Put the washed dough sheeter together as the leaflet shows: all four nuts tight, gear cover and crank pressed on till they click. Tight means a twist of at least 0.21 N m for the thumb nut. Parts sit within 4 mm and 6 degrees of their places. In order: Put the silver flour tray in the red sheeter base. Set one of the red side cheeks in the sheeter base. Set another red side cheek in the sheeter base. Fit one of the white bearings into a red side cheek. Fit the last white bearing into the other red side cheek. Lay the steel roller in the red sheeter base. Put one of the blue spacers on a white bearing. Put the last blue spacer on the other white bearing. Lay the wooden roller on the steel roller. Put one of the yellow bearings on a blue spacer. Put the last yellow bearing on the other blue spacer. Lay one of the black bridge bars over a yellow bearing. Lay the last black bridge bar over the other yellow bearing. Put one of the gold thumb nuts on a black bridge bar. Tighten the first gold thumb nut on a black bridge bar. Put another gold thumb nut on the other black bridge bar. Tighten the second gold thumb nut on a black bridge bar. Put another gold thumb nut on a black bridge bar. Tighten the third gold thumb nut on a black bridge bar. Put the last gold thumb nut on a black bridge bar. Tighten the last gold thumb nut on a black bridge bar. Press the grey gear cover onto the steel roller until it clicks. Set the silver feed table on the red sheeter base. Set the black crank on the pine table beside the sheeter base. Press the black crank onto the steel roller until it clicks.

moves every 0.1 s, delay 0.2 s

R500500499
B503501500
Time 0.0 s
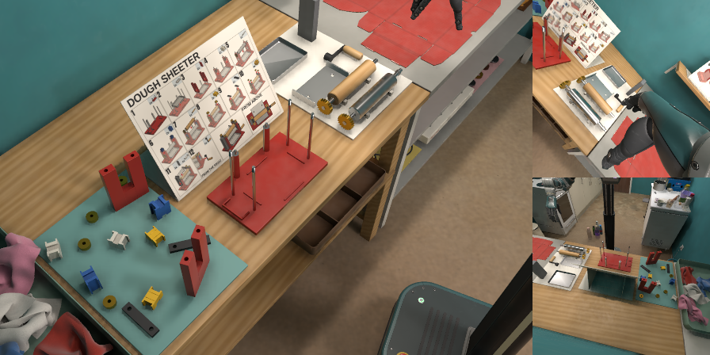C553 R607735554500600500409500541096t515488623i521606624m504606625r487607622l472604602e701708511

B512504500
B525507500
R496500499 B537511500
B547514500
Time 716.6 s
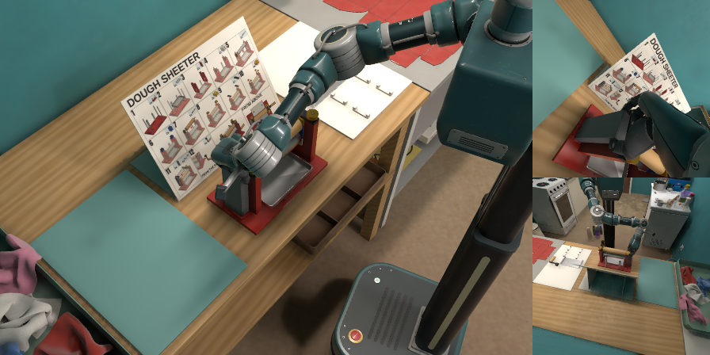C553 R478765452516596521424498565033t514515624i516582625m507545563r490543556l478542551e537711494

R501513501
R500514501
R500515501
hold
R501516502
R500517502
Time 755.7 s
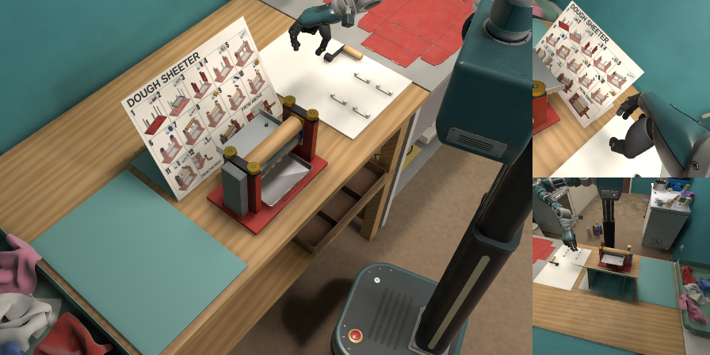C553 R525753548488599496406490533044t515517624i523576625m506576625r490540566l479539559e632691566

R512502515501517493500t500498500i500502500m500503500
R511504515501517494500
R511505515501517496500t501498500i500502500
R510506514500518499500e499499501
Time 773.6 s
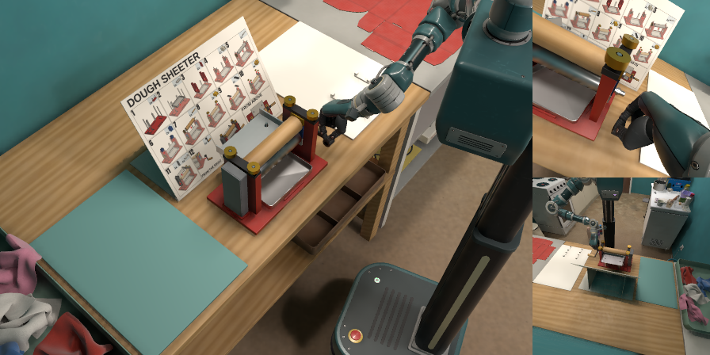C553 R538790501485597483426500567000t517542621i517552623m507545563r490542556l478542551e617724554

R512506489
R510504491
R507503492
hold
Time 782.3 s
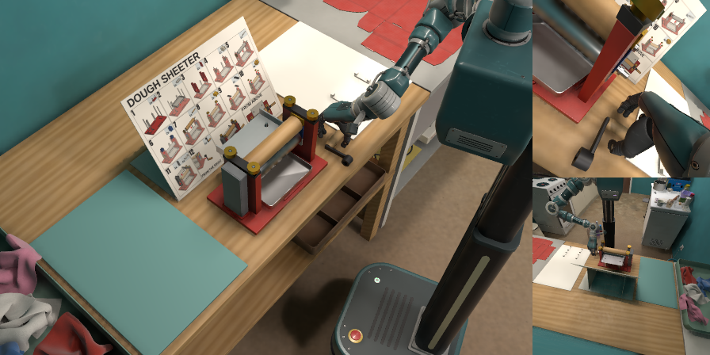C553 R543799508500600500419500558052t515515625i523582626m506581625r490540566l479539560e614724555

Rt500501500i500498500m500498500r500499500l500501500
Rt500498500i501500500r500500501
Ri500501500r500500501l500500501
hold
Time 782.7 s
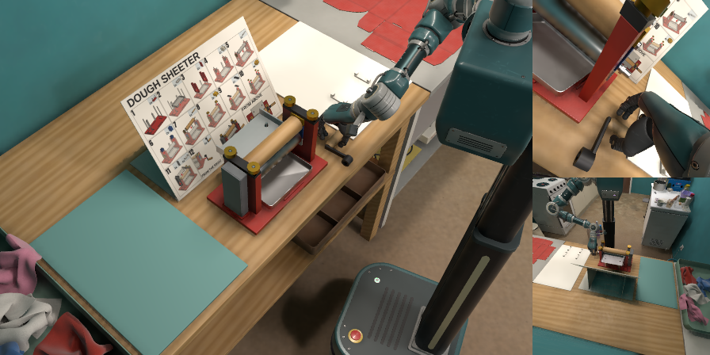C553 R543800508500600500419500558039t516522624i523576625m506575625r490540565l479539559e614724554

R501501500t500502500i500499500m500499500
R501503501t500511499i500495500m500495499r500500498l501500498
R501504501t500505500m500495500r500500499l501500500
Rt500504500i500495500m500496500
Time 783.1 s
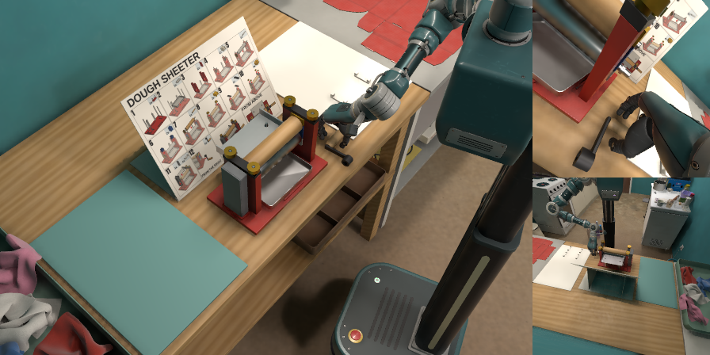C553 R543800509500600500419500558044t515518624i524576625m506577625r490540566l478539560e614724554

Rt500502500i500496500m500496500r500500501l500500501
Rt500503500i500496500m500496500
Rt500503500i500495500m500496500
Rt500503500i500496500m500496500
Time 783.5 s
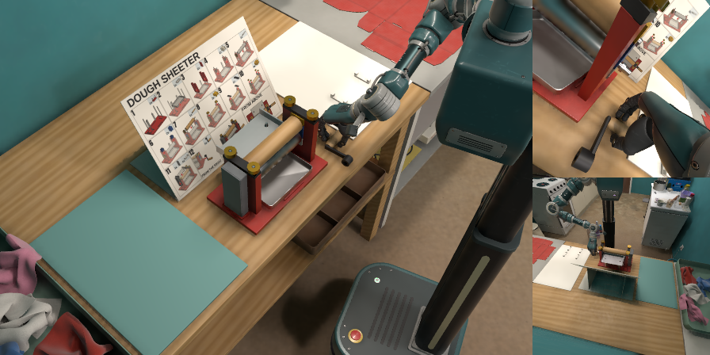C553 R543801509500600500419500558031t515524624i524570625m506571625r490540566l479539560e614724554

Rt500503500i500495500m500496500
Rt500503500i500495500m500496500
Rt500503500i501500500m500496500
Rt500499500i500501500m500496500
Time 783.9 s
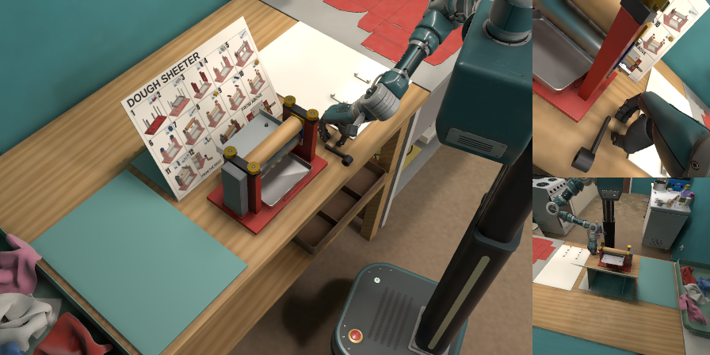C553 R543801509500600500419500558023t515528624i524565625m506566625r490540566l479539560e614724554

Rt500501500i500498500m500501500
Rt500510497i499493498m500496498r500500499l500500499
Rt502520494i498489497m500492497r500500497l500500497
Rt502525491i498487495m499489495l501500497
Rr500500497
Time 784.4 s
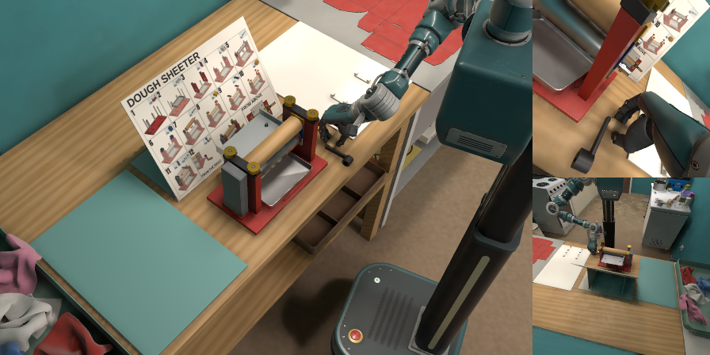C553 R543801509500600500419500558019t515529624i524563625m506563625r490540566l479539559e614724554

Ri498487496m499489496r500500497l501501498
Rl500500498
Rr500500497l500500498
R500498499r500500497l500500498
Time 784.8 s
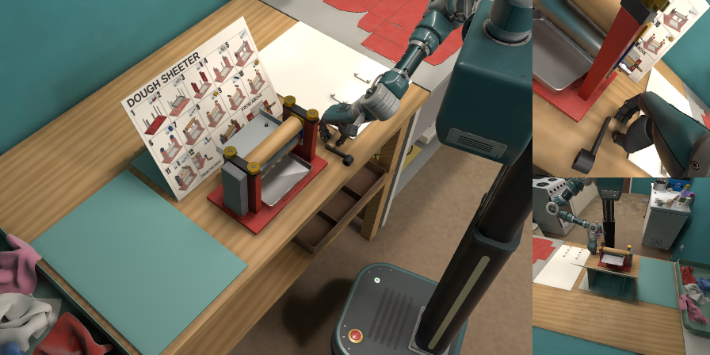C553 R543801509500600500419500558017t515530624i524562625m506563625r490540562l479540556e614724554

R500495500
R499491501r500501498l500501498
R498488502
R498486502
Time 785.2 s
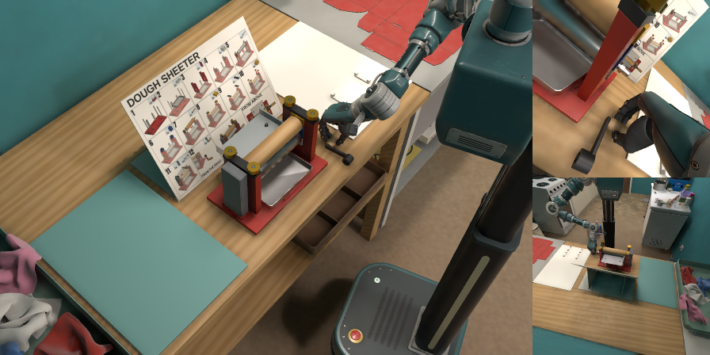C553 R543800509500600500419500558017t515530624i524562625m506563625r490540559l479540553e615724554

R498485503r500501499l500501499
R498485503
R497487502
R498490501500500499500m500489495r499501499l500501499
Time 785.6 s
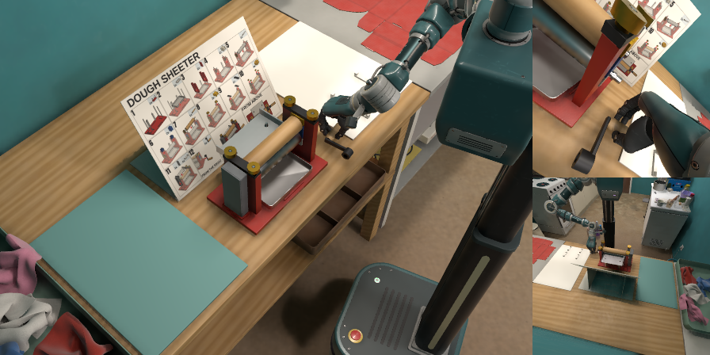C553 R542795511499600500419500558017t515530624i524562625m506563625r490541557l478541552e615722556

R499492501
hold
R500498499
hold
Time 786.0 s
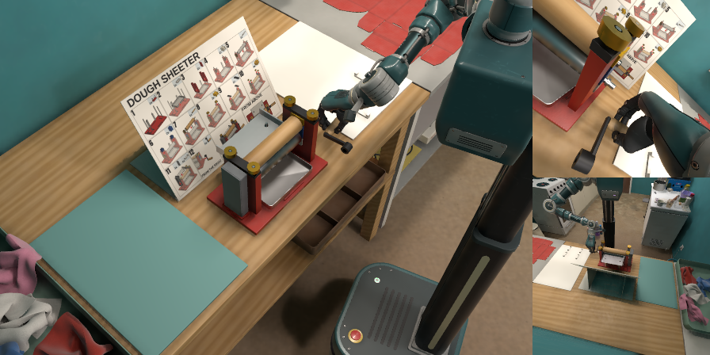C553 R541791512500600500419501558017t515530624i524562625m506563625r490542556l478542551e615720557

hold
R498498501500500499500
R495496503499501498500
R492495506497501496500
R491495508496502495500
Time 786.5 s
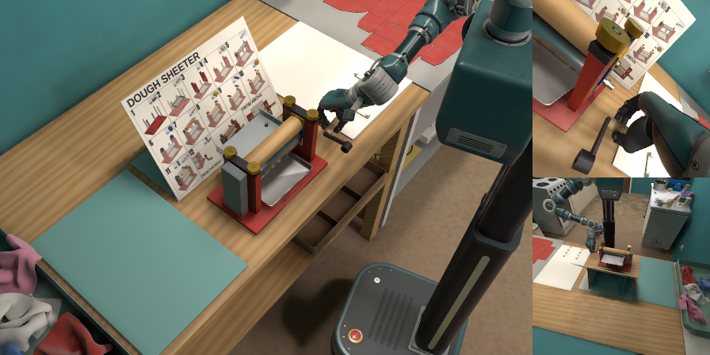C553 R541791512501600499419501558017t515530624i524562625m506563625r490542556l478542551e615720557

R489493511495502494500
R487492512495502493500e490487507
R486493512494502493500
R485494511494502493500
